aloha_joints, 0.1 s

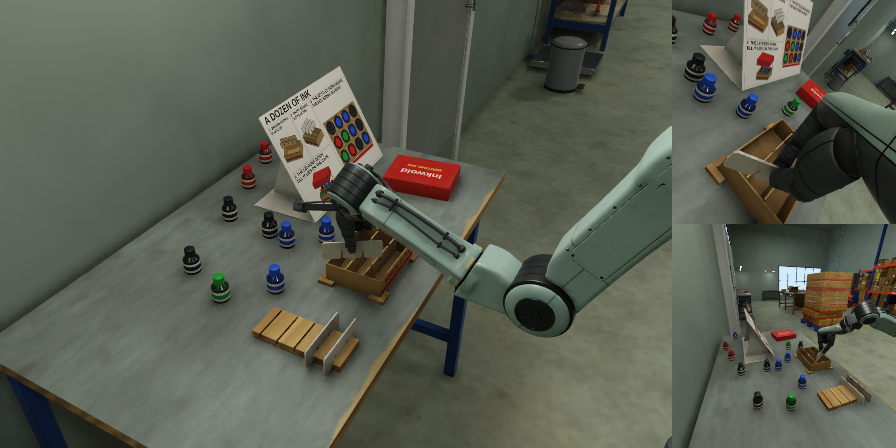R joints -43 19 92 -39 -91 60, 587 299 132, 10 -4 -99, 90 -41 11, 0, tips 19 45 149, 23 61 150, 8 54 76, -14 52 68. Torso joints 780. Base. Camera -359 581 842, 80 -21 -56, -26 -97 -1
[-0.752, 0.327, 1.606, -0.681, -1.581, 1.049, 0.00, 0.019, 0.045, 0.149, 0.023, 0.061, 0.150, 0.008, 0.054, 0.076, -0.014, 0.052, 0.068, 0.780, 0.000, 0.000, 0.000]

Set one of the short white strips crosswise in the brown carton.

[-0.722, 0.388, 1.538, -0.725, -1.658, 1.144, 0.00, 0.022, 0.062, 0.143, 0.024, 0.051, 0.146, 0.008, 0.054, 0.076, -0.014, 0.051, 0.068, 0.780, 0.000, 0.000, 0.000]
